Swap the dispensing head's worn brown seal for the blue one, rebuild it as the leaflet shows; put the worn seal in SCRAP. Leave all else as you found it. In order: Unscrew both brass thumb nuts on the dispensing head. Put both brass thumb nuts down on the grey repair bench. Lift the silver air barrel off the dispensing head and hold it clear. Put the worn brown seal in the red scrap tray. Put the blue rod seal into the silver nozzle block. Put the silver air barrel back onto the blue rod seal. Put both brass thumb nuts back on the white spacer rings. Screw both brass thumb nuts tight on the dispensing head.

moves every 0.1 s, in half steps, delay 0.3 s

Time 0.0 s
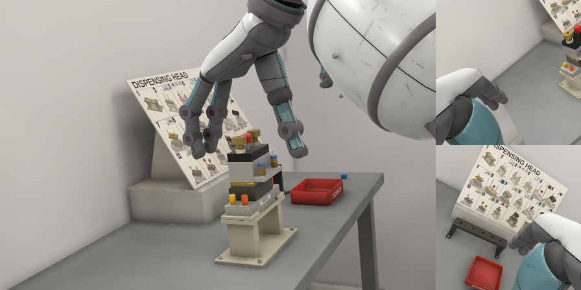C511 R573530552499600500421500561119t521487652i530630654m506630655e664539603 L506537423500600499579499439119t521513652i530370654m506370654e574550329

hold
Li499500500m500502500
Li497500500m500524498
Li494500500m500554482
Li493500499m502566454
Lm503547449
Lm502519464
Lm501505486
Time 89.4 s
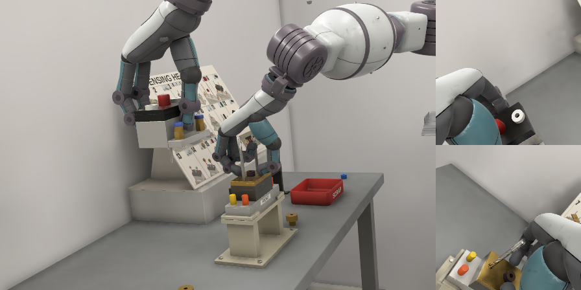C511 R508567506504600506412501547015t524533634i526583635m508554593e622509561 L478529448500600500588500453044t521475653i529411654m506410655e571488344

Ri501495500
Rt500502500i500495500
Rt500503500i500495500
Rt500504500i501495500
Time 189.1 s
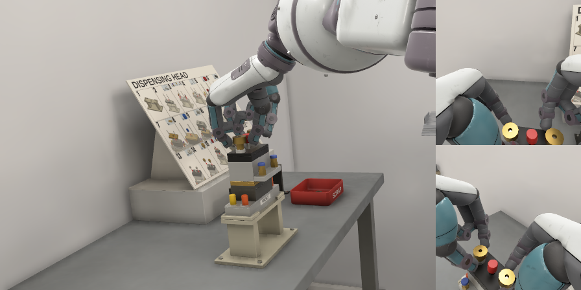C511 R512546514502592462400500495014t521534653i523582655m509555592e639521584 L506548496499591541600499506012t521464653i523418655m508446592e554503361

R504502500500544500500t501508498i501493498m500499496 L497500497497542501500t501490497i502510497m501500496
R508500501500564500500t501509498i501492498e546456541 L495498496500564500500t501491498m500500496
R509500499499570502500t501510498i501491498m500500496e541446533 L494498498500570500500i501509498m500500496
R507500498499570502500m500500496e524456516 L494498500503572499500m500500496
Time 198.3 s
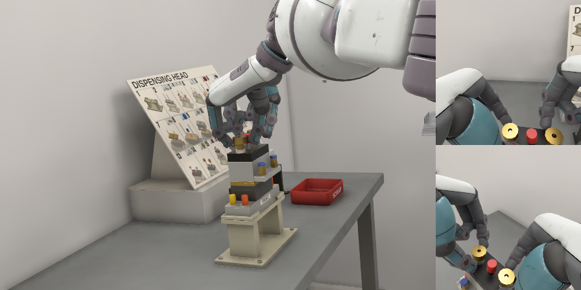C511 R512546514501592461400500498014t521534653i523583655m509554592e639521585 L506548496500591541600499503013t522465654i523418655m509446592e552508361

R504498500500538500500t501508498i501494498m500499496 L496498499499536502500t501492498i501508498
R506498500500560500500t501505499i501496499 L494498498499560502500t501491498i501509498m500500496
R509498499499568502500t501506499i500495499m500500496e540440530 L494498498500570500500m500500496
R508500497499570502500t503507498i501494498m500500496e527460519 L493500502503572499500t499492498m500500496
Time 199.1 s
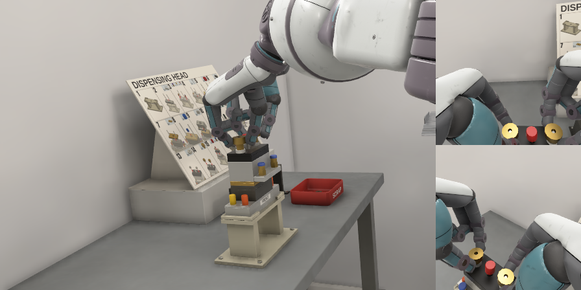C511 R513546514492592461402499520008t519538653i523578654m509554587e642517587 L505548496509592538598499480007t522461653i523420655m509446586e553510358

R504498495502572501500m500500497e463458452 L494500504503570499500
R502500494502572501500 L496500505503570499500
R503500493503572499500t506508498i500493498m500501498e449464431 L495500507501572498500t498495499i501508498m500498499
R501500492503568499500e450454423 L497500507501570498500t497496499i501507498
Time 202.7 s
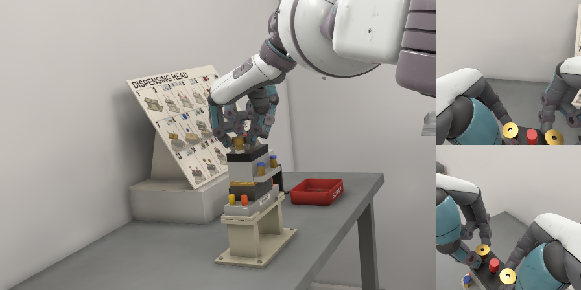C511 R512546513498592460400500504007t520539652i524579654m508555587e639522585 L506548496502592539600499497009t521461653i523417655m508446593e552507361

R505500498500574500500 L492498503504572500500i501508498m500500496
R505500498502572501500t506507499m500500497e472456462 L495498507504570500500t500493499m500500496e487518517
R504500495502570501500 L497498507503570499500i501509498m500500496e479518533
R504500491502570501500m500501498 L495500507503570499500t500496499i501506499m500500496e473512548
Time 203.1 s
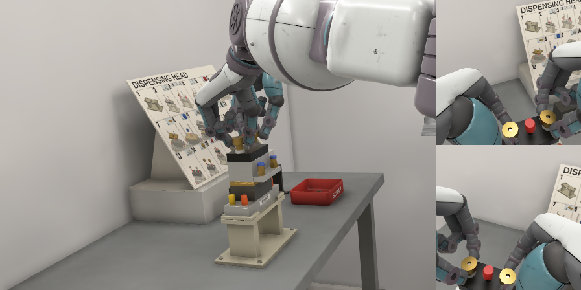C511 R513546513478591465415499553007t518539652i524579654m508555582e642513586 L505548496522592532585499448006t522459652i523418654m508446589e554512356

R500502489503574499500 L495502507501572498500t500499500i500503500m500500496e471508560
R497500490503566499500t508508498i500495499 L496500505501564498500t499498499m500499497e472508562
R498502493503540497500 L497502503501538498500t499497499
Lt499495498i501505499m500499499
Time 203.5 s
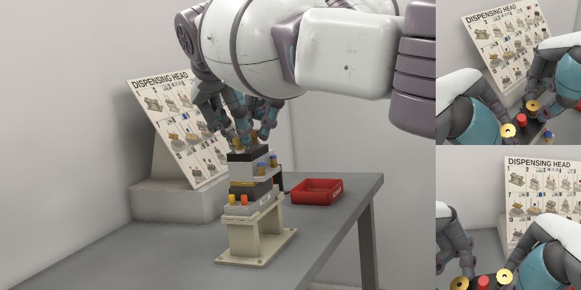C511 R514546513463591480451499587008t518538653i524578654m508555579e636505577 L505547497536592519548499412007t522460653i523419654m509446584e550515362

L501500498500502500500i501506499m500499498
Lt498497499i500504499
Lt498499500i500502500m501500500
Lt499499500i500502499m500501502
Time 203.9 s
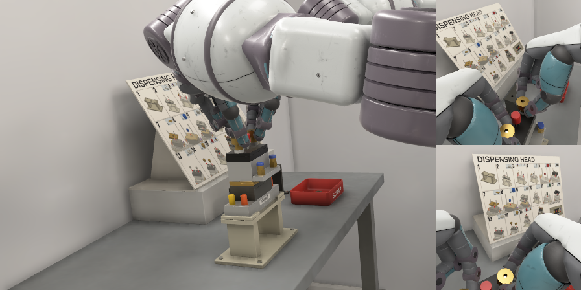C511 R514546513460591490474499596008t521539652i523579654m508556579e629502568 L505547497540591511526500404007t523459653i523419655m509445582e546516371

L498500499t499498499i500504499
R500500500500500500500 Lt499499499i500503499
Lt499498500
R498500499 Lm500500501
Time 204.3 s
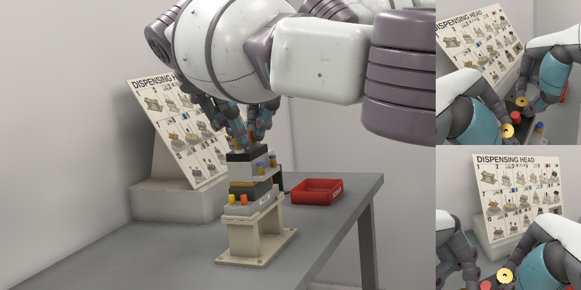C511 R514546513460591491474498597008t521539652i523579654m508555579e629502567 L505547497540591511526500404007t522459653i523418655m509445582e546516371

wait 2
R496500499t502504499i500497499 Lt499499500i500502500
R495500496499502497500t500499500i500499500 Lt500500499i500501500
R495500496499500497500i500501500 Lt500501500i500500499
R497498497 L498498499t500501500i500499500
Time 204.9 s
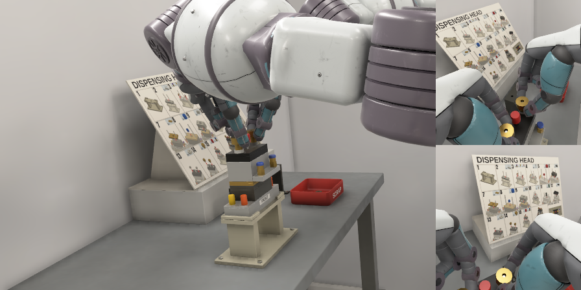C511 R514546513459591491474498597007t522539653i523578654m508555579e629502568 L505547497540591511526500404007t522459653i523418654m509445583e546516371

R498486499t501500500i500501500 L498486499t500501500m500500499
R498472499t501501500i500499500 L498472499
R502464505500494500500t502498500i500503500 L497462492500494500500t500504500i500497500
R510462514500486500500t501492500i499507500m500500502 L493460485498486499500t500511500i499493500m500500503
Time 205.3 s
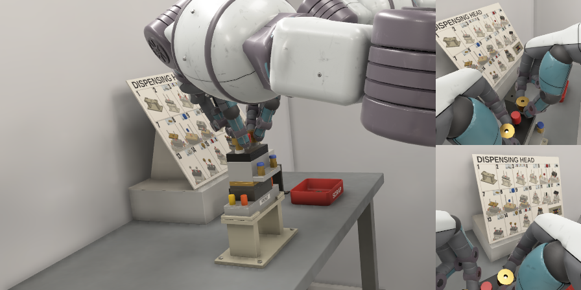C511 R514546513460591491474499597011t521537653i523580654m508555579e628502567 L505547497540591511526500404009t522461653i523417654m509445583e546516371

R517466530498476499500t500488500i498511500m500500505e541490545 L485464471497476501500t500514500i499489500m500500507
R522470543498468499500t499487500i498512500m500500507e556494562 L481468461499468502500t500514500i499488500m500500507
R525476552500464500500t500488500i499512500m500500507e565504572 L476472450500464500500t499513500i499489500m500500506
R527478553500462500500t500491500m500500507e566510570 L475474448502462501500m500500504
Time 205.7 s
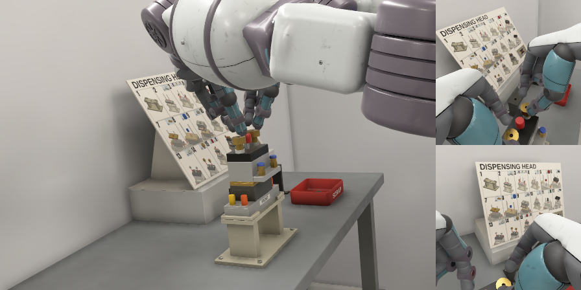C511 R514539514461591489469498595015t522534653i523583654m508555579e630500569 L503540495540591512531499405016t522465653i523413655m509446583e547513369

R527482553498460499500m500499506 L471478446500462500500i500498500
R526486555498460499500m500499504 L471484446500462500500i500501500
R526488557498460499500i500501500 L473482447500462500500i500502500m500500501
R526486557498460499500m500500501 L473484447499462502500e524510458
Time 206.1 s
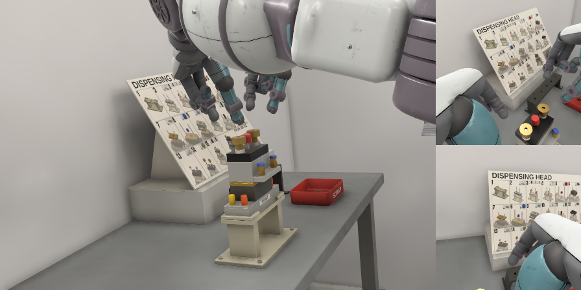C511 R519533523465591480447498585037t521519653i521597654m508555588e643499582 L499534486535591522554499416039t521482653i521399655m509446591e552512359

R526488555498462499500e558524545 L475484448499462502500e519512467
R525488552498464499500e552522539 L474486450499464502500
R519490539498472499500e537518527 L480486462500474500500e515504478
R512494526498482499500 L488492476500484500500
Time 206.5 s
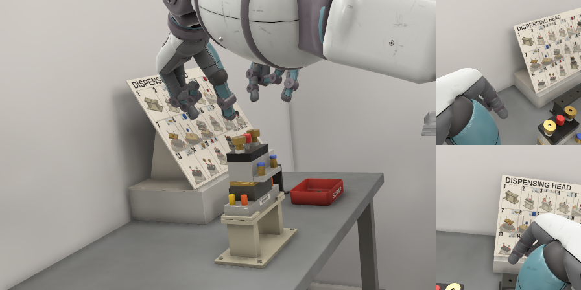C511 R525530534473592471425498566040t521516653i521599654m508554592e656505594 L492530475527591530575499434040t521483653i521401655m509446593e558513349

R504502512 L493502489498492499500
R499496504500496500500
hold
hold
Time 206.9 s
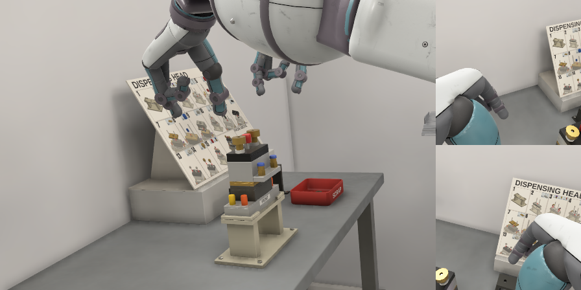C511 R530529542479592466413499550040t521516653i521599654m508554593e663509600 L488528467521591535587499451040t521484653i521401655m509446593e561515344

hold
hold
hold
hold
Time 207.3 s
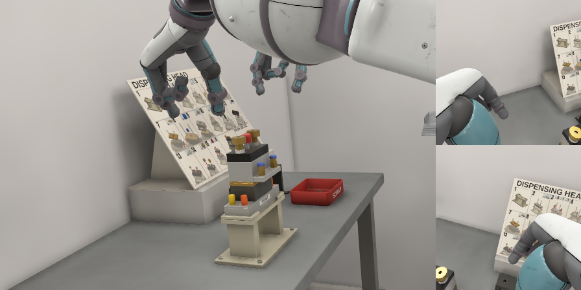C511 R530528543480592466412499548040t521516653i521599654m508554593e664509600 L488528467520591535588499452040t521484653i521401655m509446593e561515344

L501500498
hold
hold
hold
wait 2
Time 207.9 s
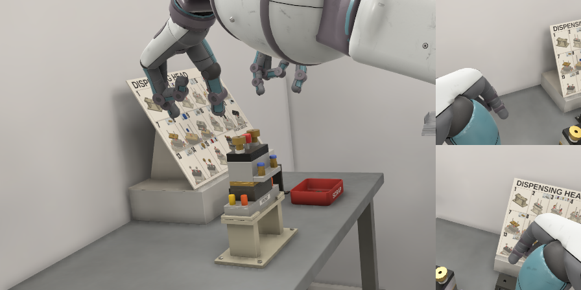C511 R530528543480592465412499548040t521516653i521599654m508554593e664509600 L488528467520591535588499452040t521484653i521401655m509446593e561515344

hold
hold
hold
hold
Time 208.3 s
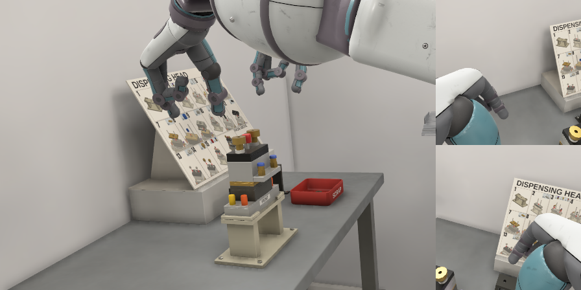C511 R530528543480592465412499548040t521516653i521599654m508554593e664509600 L488528467520591535588499452040t521484653i521401655m509446593e561515344

hold
hold
hold
hold
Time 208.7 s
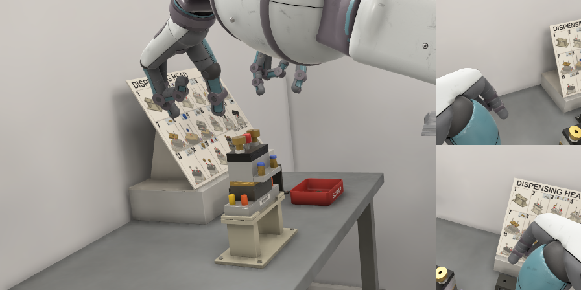C511 R530528543480592465412499548040t521516653i521599654m508554593e664509600 L488528467520591535588499452040t521484653i521401655m509446593e561515344

done
